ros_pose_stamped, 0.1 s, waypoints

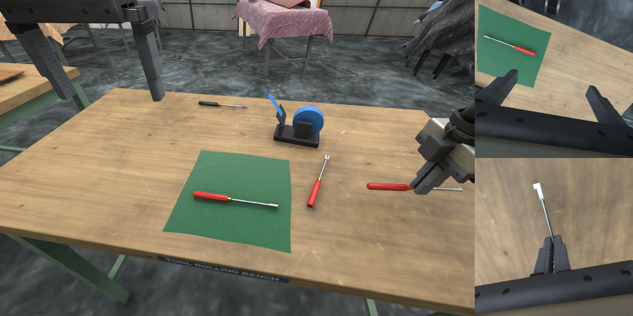R 389 -342 904, 0 -1 -100, -100 1 0, 4. L 362 177 1102, 0 0 -100, 0 100 0, 110. Base. Camera 123 4 1210, 73 3 -68, 5 -100 0
right_pose: {position: {x: 0.3894, y: -0.3425, z: 0.9041}, orientation: {x: 0.705, y: -0.710, z: 0.003, w: 0.001}}
right_gripper: {position: 0.0039}
left_pose: {position: {x: 0.3625, y: 0.1767, z: 1.1021}, orientation: {x: -0.001, y: 1.000, z: 0.000, w: 0.001}}
left_gripper: {position: 0.1100}
base: {forward: 0.0000, left: 0.0000, turn_left: 0.000}

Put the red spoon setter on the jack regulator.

right_pose: {position: {x: 0.3873, y: -0.3035, z: 0.9107}, orientation: {x: 0.710, y: -0.704, z: 0.001, w: 0.001}}
right_gripper: {position: 0.0005}
left_pose: {position: {x: 0.3618, y: 0.1765, z: 1.1033}, orientation: {x: 0.000, y: 1.000, z: 0.000, w: 0.001}}
